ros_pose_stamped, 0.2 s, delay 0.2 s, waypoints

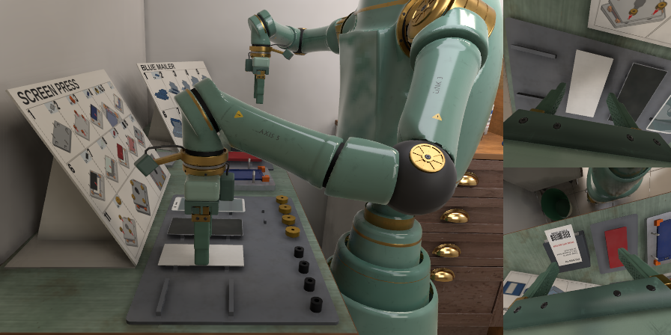R 340 -300 183, 0 0 -100, 0 100 0, 110. L 463 349 35, 0 0 -100, 0 -100 0, 76. Base. Camera 429 876 334, -6 -95 -31, -100 5 5
right_pose: {position: {x: 0.3398, y: -0.2997, z: 0.1826}, orientation: {x: 0.000, y: -1.000, z: 0.000, w: 0.001}}
right_gripper: {position: 0.1100}
left_pose: {position: {x: 0.4633, y: 0.3493, z: 0.0349}, orientation: {x: -1.000, y: -0.002, z: 0.001, w: 0.001}}
left_gripper: {position: 0.0761}
base: {forward: 0.0000, left: 0.0000, turn_left: 0.000}

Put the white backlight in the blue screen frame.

right_pose: {position: {x: 0.3400, y: -0.3000, z: 0.1829}, orientation: {x: 0.000, y: -1.000, z: 0.000, w: 0.000}}
left_pose: {position: {x: 0.4640, y: 0.3494, z: 0.0329}, orientation: {x: -1.000, y: -0.002, z: 0.001, w: 0.000}}
left_gripper: {position: 0.0731}
base: {forward: 0.0004, left: -0.0002, turn_left: 0.000}
